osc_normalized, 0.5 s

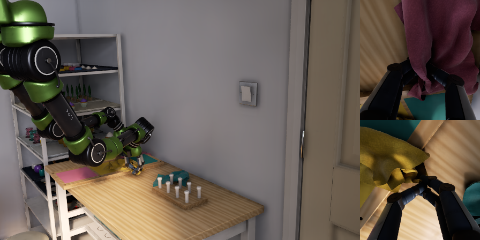R 568 80 805, 20 13 -97, 66 -75 3, 0, tips 0 6 140, 12 8 149, -12 -7 142. L 661 381 794, 0 0 -100, 94 -35 0, 0, tips 0 13 143, 12 2 144, -12 2 144. Base. Camera -204 -1303 1383, 59 78 -21, 80 -60 -3

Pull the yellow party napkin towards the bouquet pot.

[0.078, 0.009, -0.002, -0.068, -0.036, 0.116, 1.00, 0.000, 0.000, 0.000, 0.000, 0.000, 0.000, 0.000, 0.000, 0.000, 0.005, 0.024, 0.018, 0.000, 0.000, 0.000, 1.00, 0.000, 0.000, 0.000, 0.000, 0.000, 0.000, 0.000, 0.000, 0.000, 0.000, 0.000, 0.000]
